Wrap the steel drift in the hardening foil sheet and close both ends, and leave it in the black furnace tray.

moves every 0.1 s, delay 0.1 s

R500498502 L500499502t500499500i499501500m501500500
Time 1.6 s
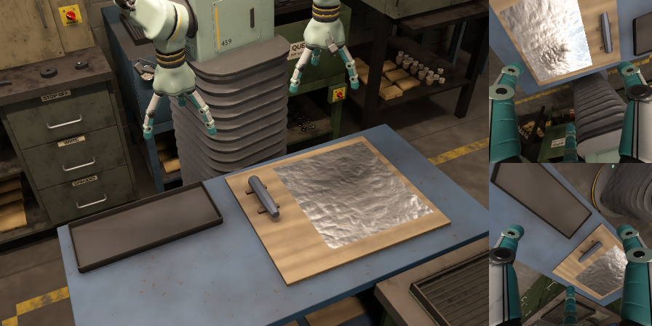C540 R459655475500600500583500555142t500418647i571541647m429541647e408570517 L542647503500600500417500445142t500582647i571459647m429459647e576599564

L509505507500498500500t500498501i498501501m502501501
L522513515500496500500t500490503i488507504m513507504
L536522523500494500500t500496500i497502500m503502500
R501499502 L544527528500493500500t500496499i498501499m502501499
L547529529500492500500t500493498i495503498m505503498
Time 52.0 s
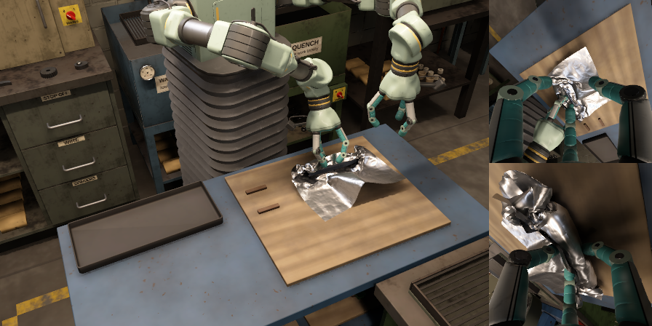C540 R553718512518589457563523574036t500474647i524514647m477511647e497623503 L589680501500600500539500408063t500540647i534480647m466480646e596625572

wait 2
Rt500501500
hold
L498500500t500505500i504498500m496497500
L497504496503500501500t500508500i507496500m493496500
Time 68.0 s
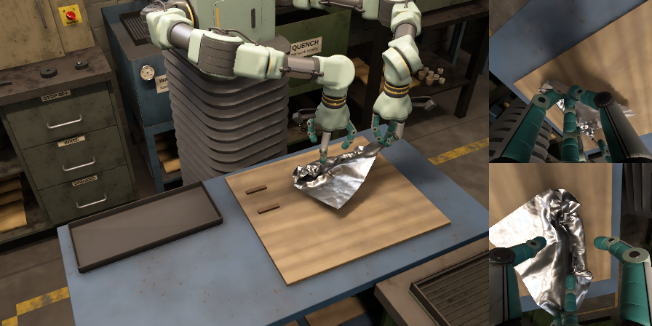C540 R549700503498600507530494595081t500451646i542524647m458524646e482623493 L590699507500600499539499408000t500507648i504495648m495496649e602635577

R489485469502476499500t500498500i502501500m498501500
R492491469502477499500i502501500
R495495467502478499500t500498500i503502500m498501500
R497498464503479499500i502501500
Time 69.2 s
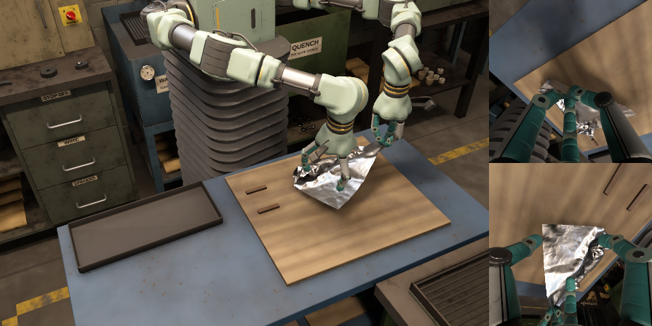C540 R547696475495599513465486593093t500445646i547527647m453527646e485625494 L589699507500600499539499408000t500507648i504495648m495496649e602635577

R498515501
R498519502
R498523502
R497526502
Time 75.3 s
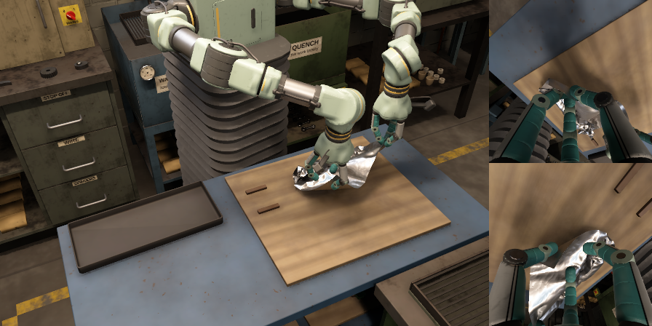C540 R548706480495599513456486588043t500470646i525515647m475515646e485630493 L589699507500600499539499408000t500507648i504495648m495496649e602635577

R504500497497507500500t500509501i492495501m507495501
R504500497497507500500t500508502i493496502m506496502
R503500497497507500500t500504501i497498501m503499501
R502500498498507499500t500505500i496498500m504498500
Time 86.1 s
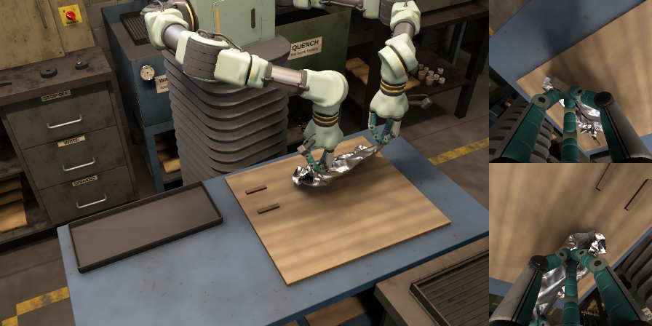C540 R542701485499600503464497593000t500493648i505505650m495504647e475623489 L588698510501600500539500408000t500508648i504495648m495496649e603635579

R494495507 L497498504
R494495508499499499500 L497498504
R494496508499498500500 L497498504
R494495508499498500500 L497498504
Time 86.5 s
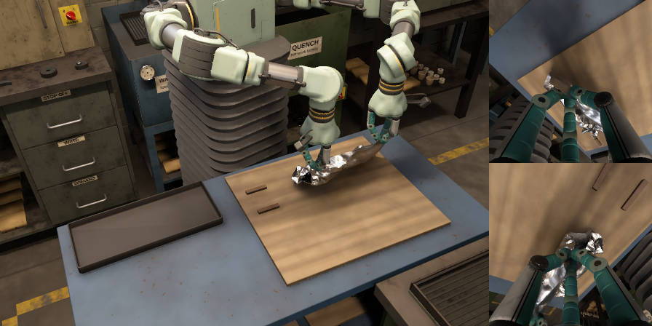C540 R541700487500600502463498593000t500493648i505505650m495504647e473621488 L587698511501600500539500408000t500508648i504495648m495496649e603635579

R494495507499498500500 L497498504
R494495507 L497497505
R495496505499499499500
hold
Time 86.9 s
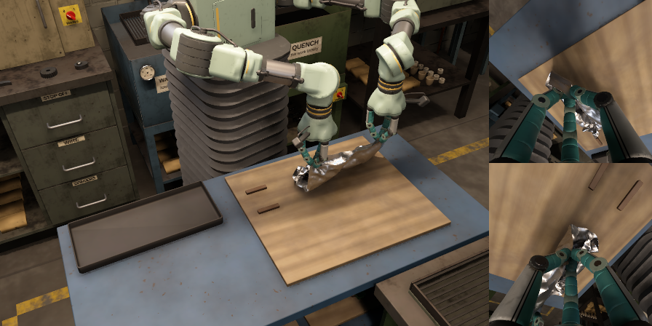C540 R539699489500600501462499592000t500493648i505505650m495504647e471620488 L587698512501600500539500408000t500508648i504495648m495496649e603635580

hold
L498499501
hold
hold
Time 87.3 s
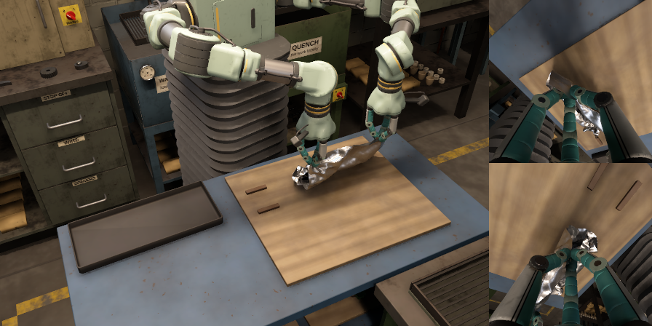C540 R539698489500600500461500592000t500493649i505505650m495504647e471619488 L587698512501600500539500408000t500508648i504495648m495496649e604634580

hold
hold
hold
hold
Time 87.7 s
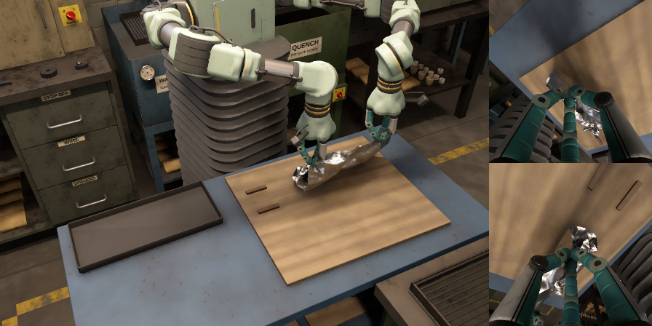C540 R539698489500600500461500592000t500493649i505505650m495504647e471619488 L586698512501600500539500408000t500508648i504495648m495496649e604634580

R499499501
hold
hold
hold
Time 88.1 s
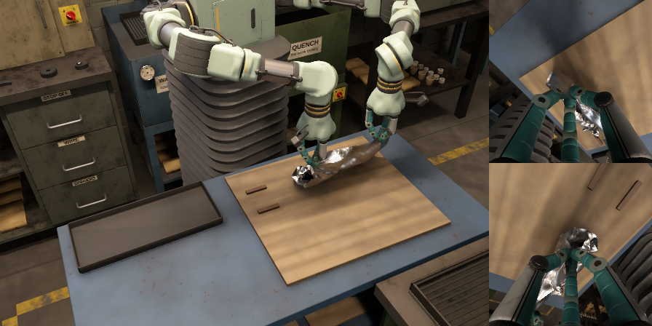C540 R539699489500600500461500592000t500493648i505505650m496504647e471620488 L586698512501600500539500408000t500508648i504495648m495496649e604634580

hold
hold
R496497504 L499498503499500500500
R493495506499500500500 L498497506
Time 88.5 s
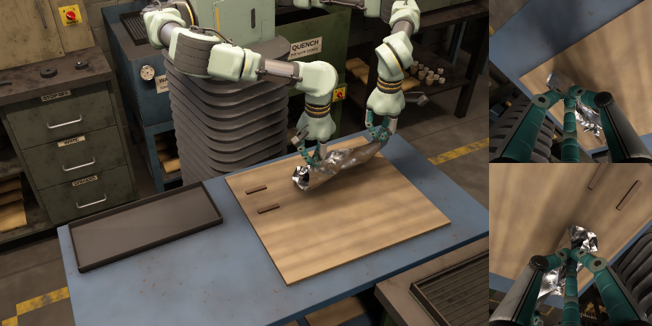C540 R539699489500600500461500592000t500493648i505505650m496504647e471620488 L586698512501600500539500408000t500508648i504495648m495496649e604634580

R490493508 L498496508498500500500
R489492509498500499500 L497496509
R489493509 L497496509498500499500
R490493509498500499500 L496496509
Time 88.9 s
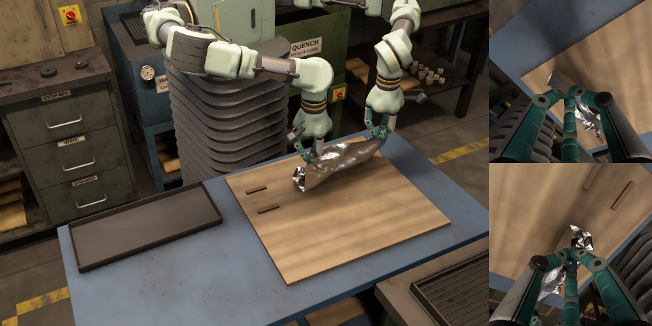C540 R537697491501600499461501592000t500493648i505505650m496504647e469618488 L586697514501600499539498408000t500508648i504495648m495496649e605634582

R490494509 L497497509
R490494509 L497498510499500499500
R491495510499500500500 L497499510498500499500
R491496510498500500500 L496499510
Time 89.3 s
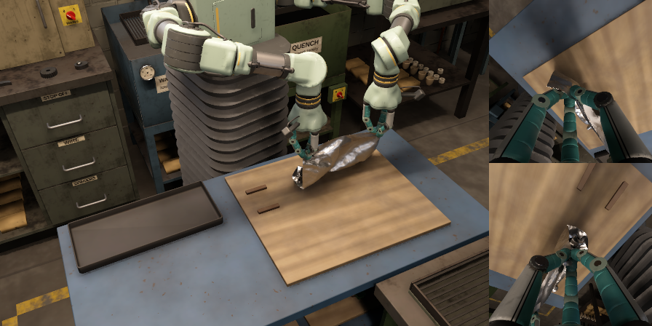C540 R534696493501600497461503592000t500493648i505505650m496504647e466616487 L585697516502600497539497408000t500508648i504495648m495496649e606634584

R492497510498500499500 L496499511
R492498510498500499500 L496498511498500500500
R492499510498500499500 L496499511498500499500
R492499510498500499500 L495499510497500499500
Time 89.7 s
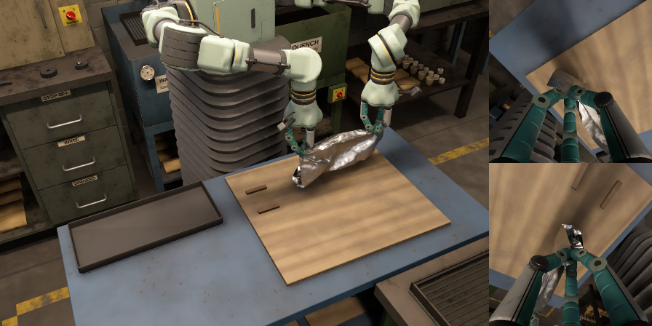C540 R532695496502600495462505592000t500493648i505505650m496504647e464615487 L584697519502600495539495408000t500508648i504495648m495496649e608635587

R493500511497500499500 L495500510
R493500511497500499500 L496500510497500499500
R493501511497500499500 L495501510497500499500
R492501511497500499500 L496501511497500499500
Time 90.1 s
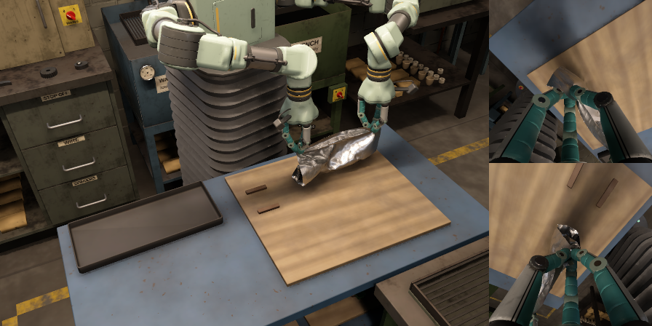C540 R530695499503600493462508592000t500493649i505505650m496504647e463614487 L583697522503600493538492408000t500508648i504495648m495496649e610635590

R492502511497500499500 L496502511497500498500
R492502510497500499500 L496502511497500498500
R492503510497500499500 L496503510497500498500
R492504510497500499500 L497504510497500499500
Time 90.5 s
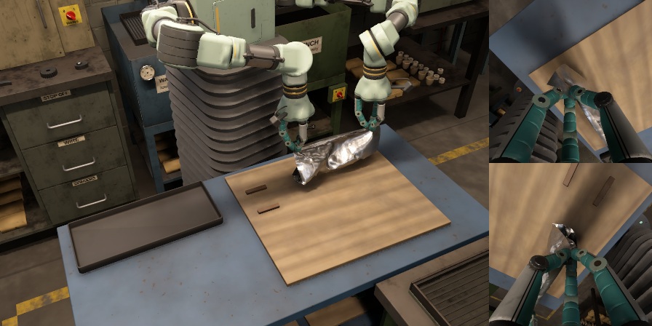C540 R528696502504599490462511592000t500493649i505505650m496504647e463614487 L582698525505599489538488408000t500508648i504495648m495496649e611636593

R493505510497500499500 L497504510497500499500
R493506510497500499500 L496504511497500499500
R493506510497500499500 L496505511497500498500
R492507510497500499500 L496505511497500498500
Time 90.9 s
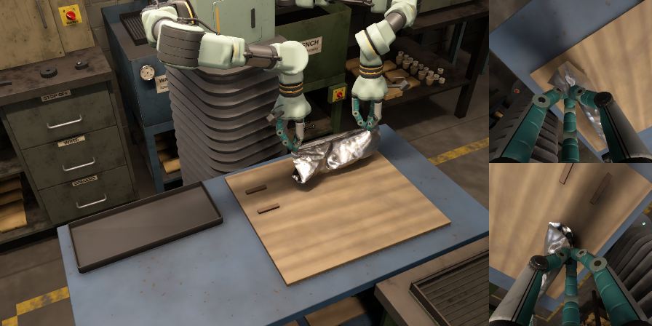C540 R527698505506599486462515591000t500493649i505505650m496504647e463614487 L581700527506599486538485409000t500508648i504495648m495496649e612638596

R493505508 L497504508
R495503505
hold
hold
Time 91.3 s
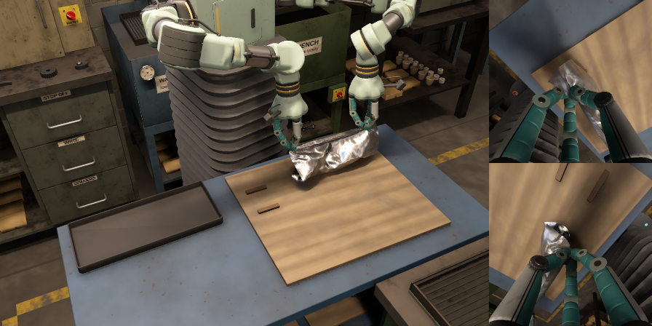C540 R526699507507599484462517591000t500493649i505505650m496504647e463614487 L580701529507598484537482409000t500508648i504495648m495496649e613639598

hold
hold
hold
hold
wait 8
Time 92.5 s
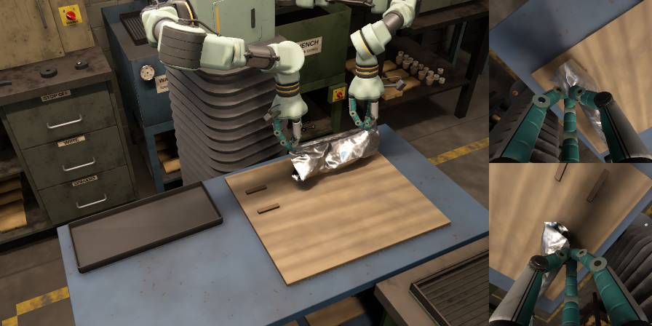C540 R526699507507599484462517591000t500493649i505505650m496504647e464615487 L580701530507598484537482409000t500508648i504495648m495496649e613639599

hold
hold
hold
hold
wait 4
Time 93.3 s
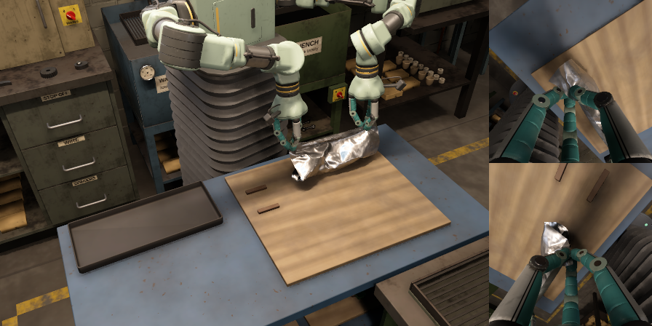C540 R526699507507599484462517591000t500493649i505505650m496504647e464615487 L580701530507598484537482409000t500508648i504495648m495496649e613639599

hold
hold
hold
hold
hold
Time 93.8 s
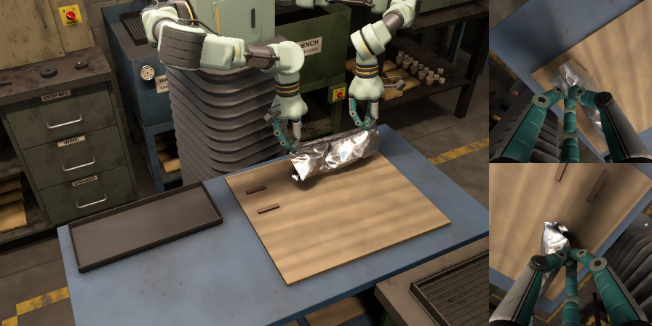C540 R526699507507599484462517591000t500493649i505505650m496504647e464615487 L580701530507598484537482409000t500508648i504495648m495496649e613639599

hold
hold
hold
hold
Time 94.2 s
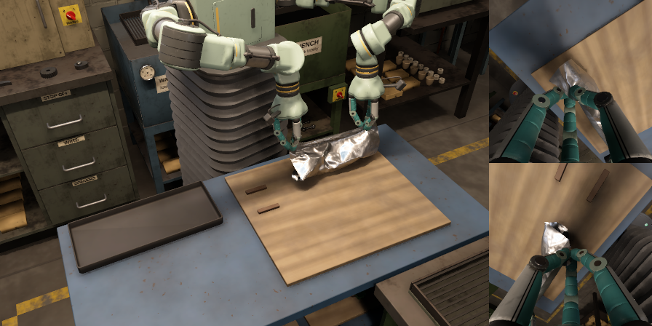C540 R526699507507599484462517591000t500493649i505505650m496504647e464615487 L580701530507598484537482409000t500508648i504495648m495496649e613639599

hold
hold
hold
hold
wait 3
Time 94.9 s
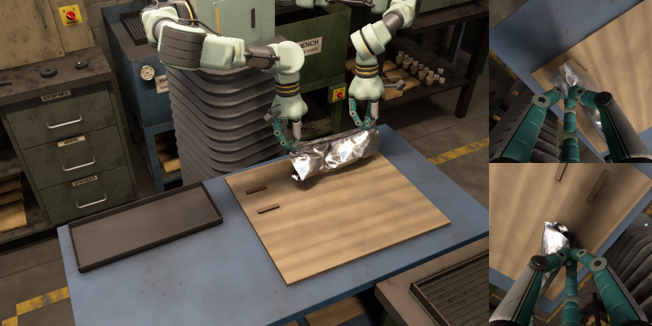C540 R526699507507599484462517591000t500493649i505505650m496504647e464615487 L580701530507598484537482409000t500508648i504495648m495496649e613639599

hold
R497501503499501500500 L499500504499499500500
R495503506498501499500 L497502507498499499500
R494506509497500499500 L496505510
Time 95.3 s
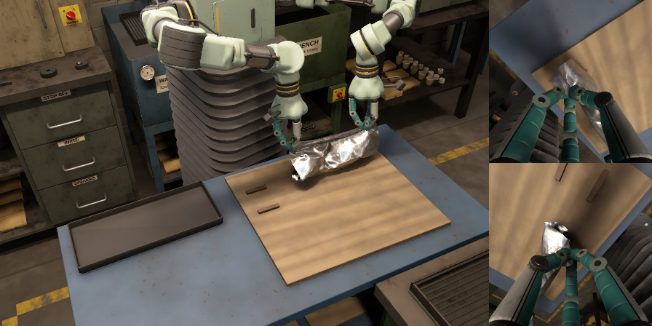C540 R526700507507598484462517591000t500493649i505505650m496504647e464615487 L580701530507598484538482409000t500508648i504495648m495496649e613639599

R493507511497500499500 L496506511497500498500
R494507512497500499500 L496507511497500498500
R494507512497500499500 L496507510497500498500
R495507511497500499500 L496507510497500499500
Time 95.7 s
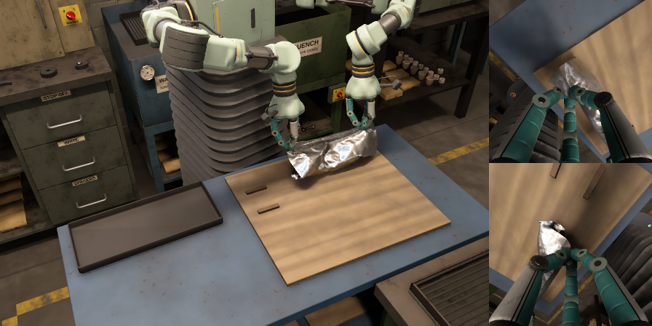C540 R524702510508598481462521590000t500493649i505505650m496505647e465615487 L579703533508598480537479410000t500508648i504495648m495496649e614641601

R495508510497500499500 L496507509497500499500
R495508510497500499500 L496508508497500499500
R495509510497500499500 L496508508497500498500
R495509509496500499500e510503503 L496508507497500498500
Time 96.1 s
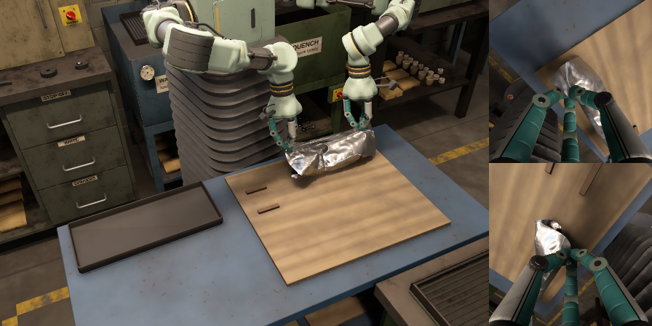C540 R524704513510597478462524590000t500492649i505505650m496504647e467617487 L578706535509597477537476410000t500508648i504495648m495496649e615643604

R495509508 L496508507497500498500
R496509507497500499500 L497508505497500499500
R497509506497500499500 L498508505497500499500
R497509506497500499500 L498508504497500499500
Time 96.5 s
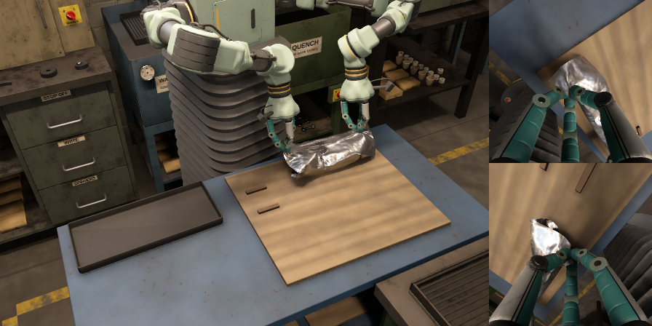C540 R523707515511596475463527589000t500492649i505505650m496505647e470618488 L577709537511596474537472411000t500508648i504495648m495496649e615645605

R497509505497500499500 L497508504497500499500
R497509504497500499500 L497508504497500498500
R498510504497500499500 L497508504
R498511503497500499500 L498509503498500498500
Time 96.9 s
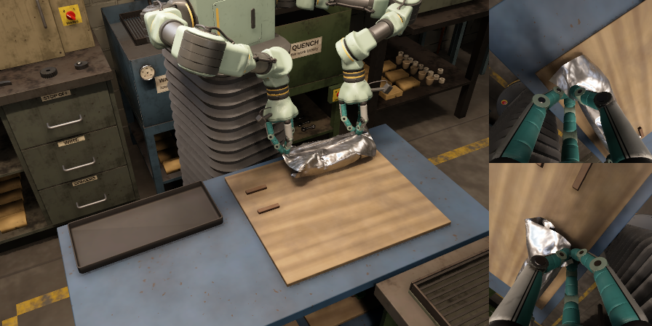C540 R522710517512595472463530588000t500493649i505505650m496505646e473620489 L577711538512595471536469412000t500508648i504495648m495496649e615647607

R498511503497500499500 L498509503498500499500
R498511503497500498500 L498510503497500499500
R498511503 L498510503497500499500
R498512502498500499500 L498510503497500499500
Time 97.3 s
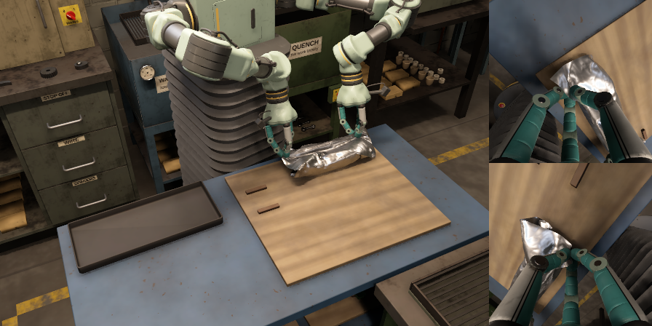C540 R522714517513594469463534587000t500493649i505505650m496505646e475622490 L577715538513594469536467413000t500508648i504495648m495496649e615650608

R498513501498500499500 L498510502497500499500
R498512501497500499500 L499510502497500499500
R498512501497500499500 L499510501
L499507501498500499500
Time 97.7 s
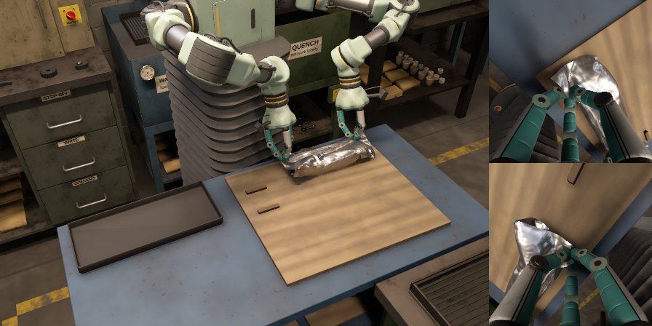C540 R522718517514593467464536586000t500492649i505505650m497505646e477625490 L576718539514593467536464414000t500508648i504495648m495496649e615653609

hold
hold
hold
hold
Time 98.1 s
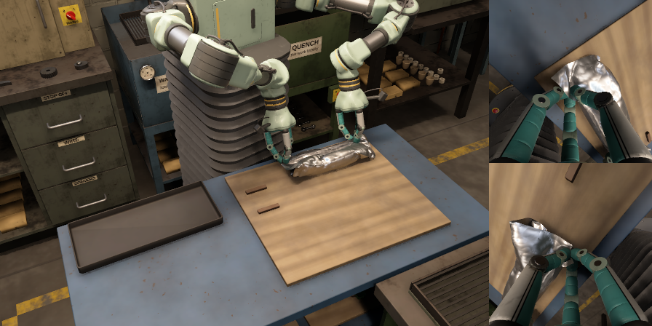C540 R522720518514593466464537585000t500492649i505505650m497505646e479627490 L576720539514593465535462414000t500508648i504495648m495496649e615654609

L499499501
R499499500
R499499499
hold
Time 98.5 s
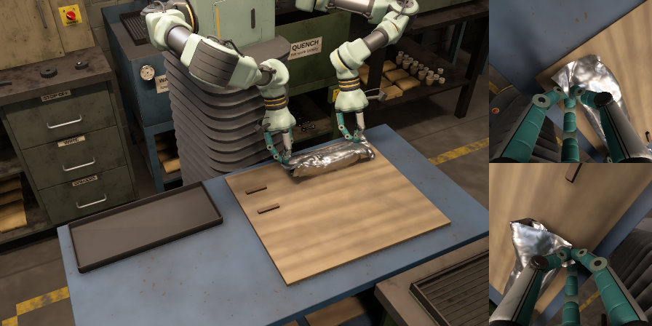C540 R522720518514593465464537585000t500492649i505505650m497505646e479627490 L576720539514593465535462414000t500508648i504495648m495496649e615654610

hold
hold
hold
hold
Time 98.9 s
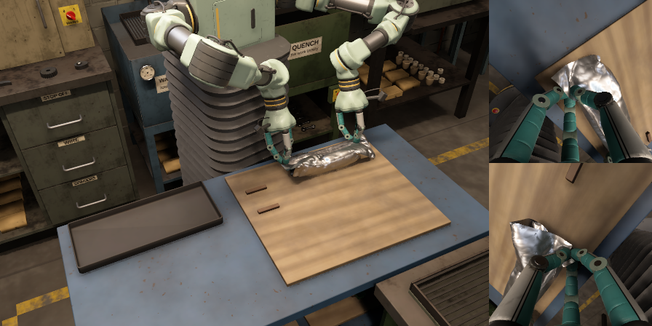C540 R522720517514593466464537586000t500492649i505505650m497505646e479627490 L576720539514593465535462414000t500508648i504495648m495496649e615654610

hold
hold
hold
hold
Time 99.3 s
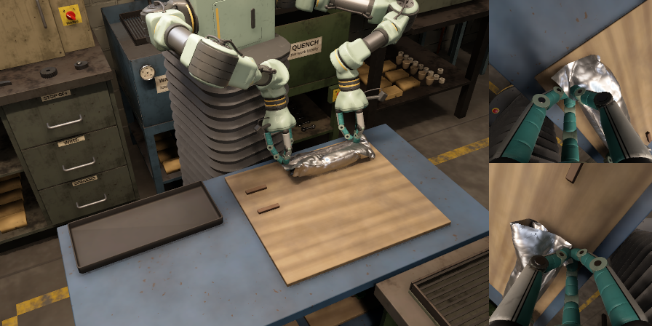C540 R522720517514593466464537586000t500492649i505505650m497505646e479627490 L576720539514593465535462414000t500508648i504495648m495496649e615654610

hold
hold
Ri464478466m530480472
R498499501t500525483i470481473m524483479 Lt500477485i474518476m527517475
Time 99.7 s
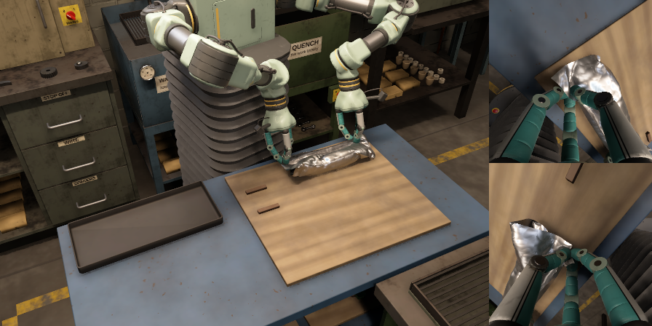C540 R522720517514593466464537586000t500492649i506505650m497505646e479627490 L576720539514593465535462414000t500508648i504495648m495496649e615654610

Rt500510492i487491488m508492492 L499499501t500491493i490509490m511508489
Rt500498497i502500496m495500500 Lt500503498i504501497m497500497
Rt500496498i505502497m493502501 Lt500505500i507500499m495499499
Ri505503498m492502502 Li507499500m494498500
